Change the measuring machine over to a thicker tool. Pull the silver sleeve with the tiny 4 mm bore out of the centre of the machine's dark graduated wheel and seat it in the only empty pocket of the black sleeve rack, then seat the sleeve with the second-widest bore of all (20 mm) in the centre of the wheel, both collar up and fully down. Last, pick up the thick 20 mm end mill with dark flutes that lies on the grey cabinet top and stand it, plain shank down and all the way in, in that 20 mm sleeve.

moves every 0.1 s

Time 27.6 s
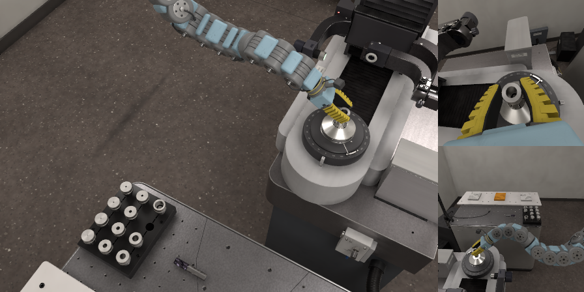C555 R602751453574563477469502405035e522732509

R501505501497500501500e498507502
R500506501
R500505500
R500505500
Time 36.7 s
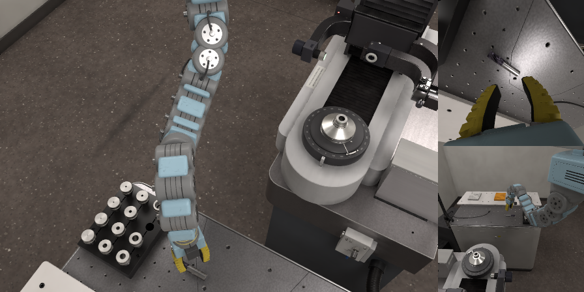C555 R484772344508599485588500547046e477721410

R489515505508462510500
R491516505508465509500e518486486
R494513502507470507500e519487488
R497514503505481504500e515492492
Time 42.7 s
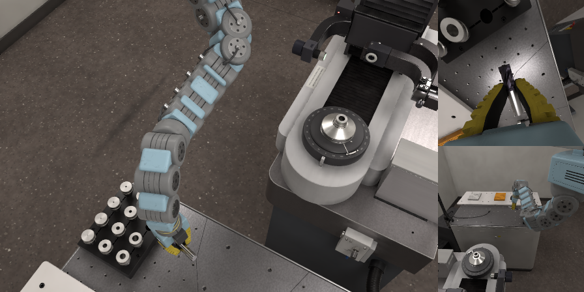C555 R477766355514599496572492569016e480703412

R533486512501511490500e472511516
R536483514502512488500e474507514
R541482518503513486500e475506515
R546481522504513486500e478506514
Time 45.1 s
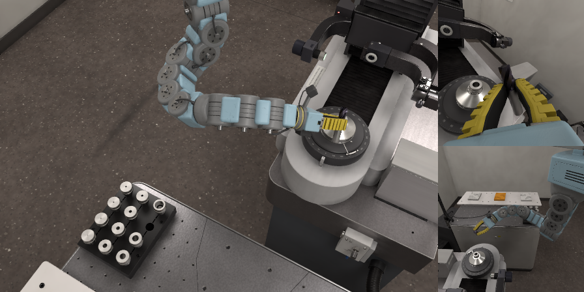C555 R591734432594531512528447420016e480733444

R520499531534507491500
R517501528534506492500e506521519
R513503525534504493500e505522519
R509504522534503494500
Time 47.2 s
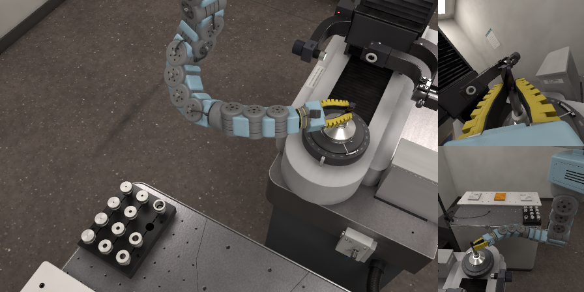C555 R601745450599500517516528405016e488759465

R500500502494500498500
R500500503491500498500
R499501504489500498500
R499501505489500498500
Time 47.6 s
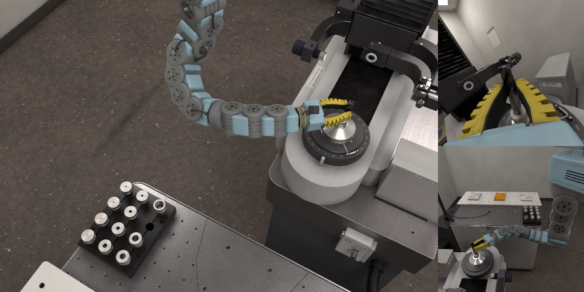C555 R601746452599499516516515403016e488760467

R499502504490500498500
R499503503491499499500e499501502
R500503503494499499500
R500503502497500499500
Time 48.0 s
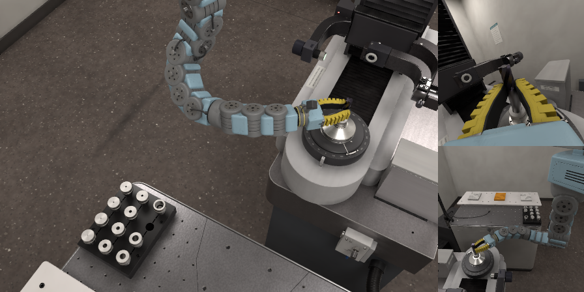C555 R601747453599500517517502401016e488761469

R500504501
R500505500
R500505500
R500505500
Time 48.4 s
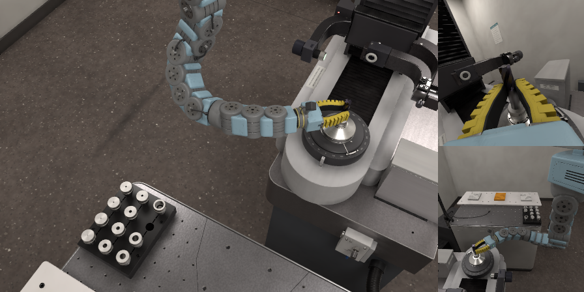C555 R601749454599499517517501401016e488763470

R500505500
R501505500
R501504500
R500504500
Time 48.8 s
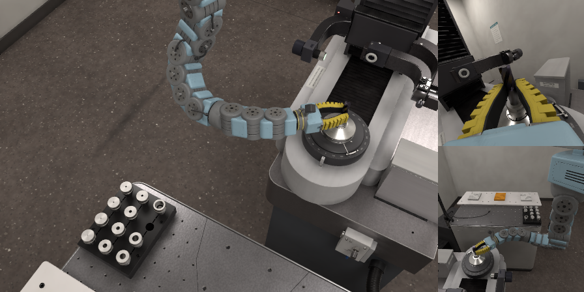C555 R601752454599499517517501401016e489764471

R500505500
R500505500
R500505500
R500504500
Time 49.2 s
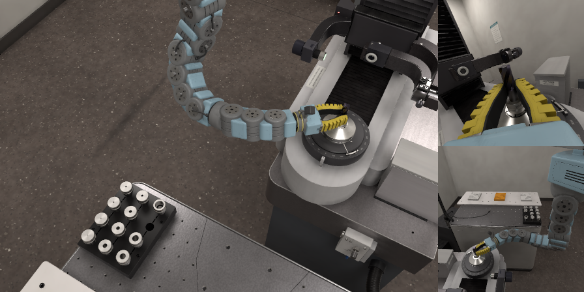C555 R601754454599499517517501401016e489766473

hold
hold
R500500500
hold
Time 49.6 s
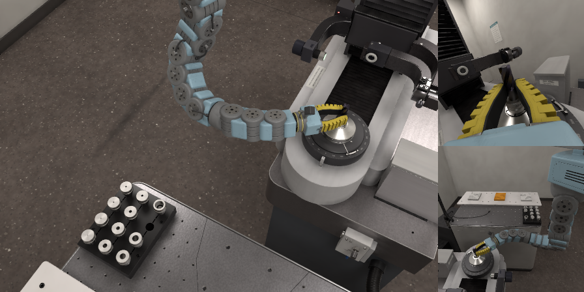C555 R601754454599499517517501401016e489766473

hold
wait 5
R500500500500500500540
R500500500500500500540
R500500500500500500536
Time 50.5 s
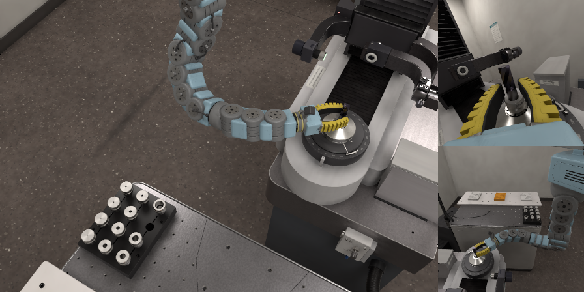C555 R601754454599499517517501401040e489766473

hold
hold
hold
R498500500
R490499498
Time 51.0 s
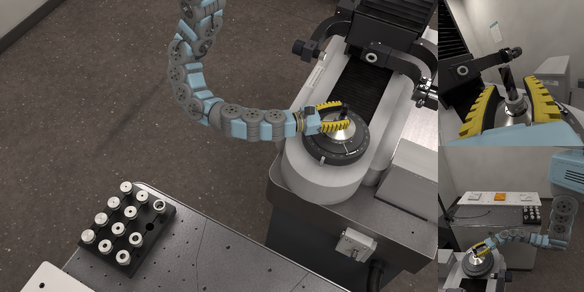C555 R600754454599499517517501401051e489766473

R481498496500500500540
R471494495500500500540
R466488494500499500540
R465483493
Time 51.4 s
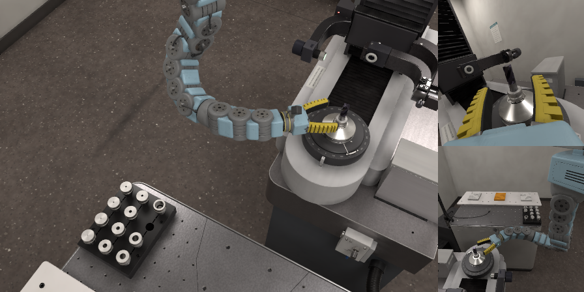C555 R588751452599500516516501401083e481764475

R469481494e478490501
R477484496e484491499
R485487497
R493493499
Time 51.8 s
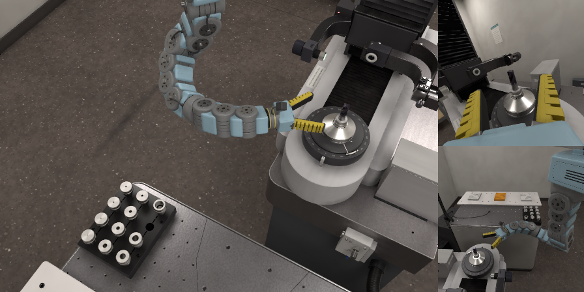C555 R578744450599500516516501401092e473759476

hold
R500500500
hold
hold
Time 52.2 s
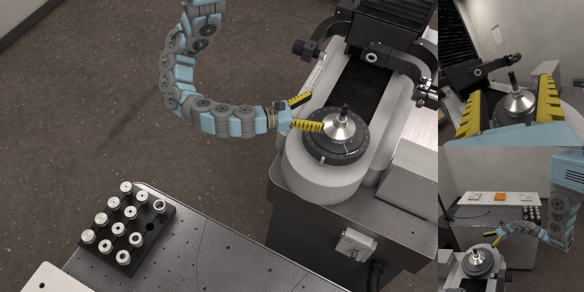C555 R577744450599500517517501401092e473760476

hold
hold
hold
hold
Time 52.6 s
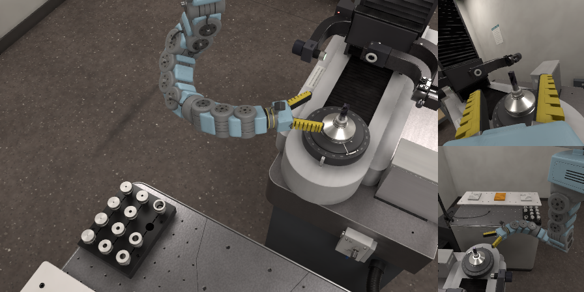C555 R577744450599499517517501401092e473760476

hold
hold
hold
hold
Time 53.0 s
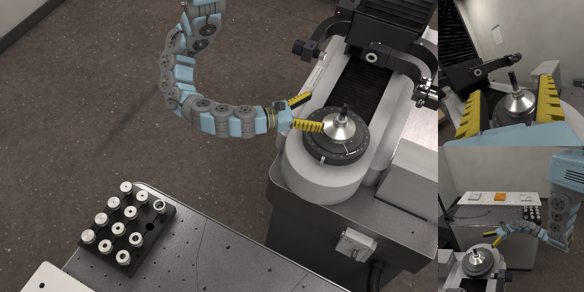C555 R577744450599499517517501401092e473760476

done
